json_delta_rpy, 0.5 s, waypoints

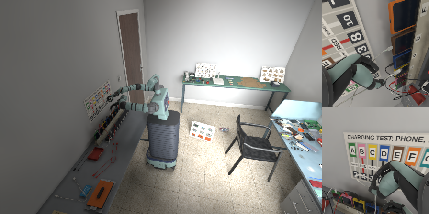R 590 217 1173, 13 71 -69, 99 -4 14, 0, tips 15 32 90, 17 44 92, 5 37 55. L 591 168 1027, -1 87 -48, -100 -1 0, 28, tips 13 -19 104, 18 -59 105, 3 -60 105. Base. Camera -368 1616 2147, 19 -81 -55, -97 -22 -1

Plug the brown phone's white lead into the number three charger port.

{"right": {"position": {"x": 0.2, "y": 0.3, "z": 0.0}, "grip": 0.01, "thumb": {"thumb_x": 0.8, "thumb_y": 3.9, "thumb_z": -1.6}, "index": {"index_x": 0.3, "index_y": -3.4, "index_z": -1.9}, "middle": {"middle_x": 0.0, "middle_y": 0.0, "middle_z": -0.1}}, "left": {"position": {"x": 2.1, "y": 23.9, "z": -46.8}, "rotation": {"roll": -0.9, "pitch": -0.3, "yaw": -9.2}, "grip": 0.34, "thumb": {"thumb_x": -0.5, "thumb_y": -0.7, "thumb_z": 0.1}, "index": {"index_x": -0.3, "index_y": 0.8, "index_z": 0.1}, "middle": {"middle_x": 0.0, "middle_y": 0.2, "middle_z": -0.1}}, "base": {"forward": -0.1, "left": 0.0, "turn_left": 0.0}}
